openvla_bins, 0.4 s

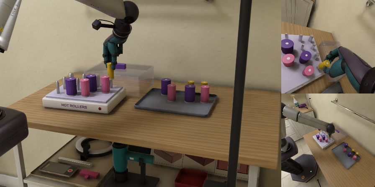R -110 -108 1340, -1 94 33, -46 -30 84, 16, tips 15 29 124, 24 63 126, 6 58 125, -10 43 56, -22 41 51. Base. Camera 488, -2 -94 -34

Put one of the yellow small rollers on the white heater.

128 135 130 128 128 128 2 128 128 128 128 128 128 128 128 128 128 128 128 128 128 128 128 128 128
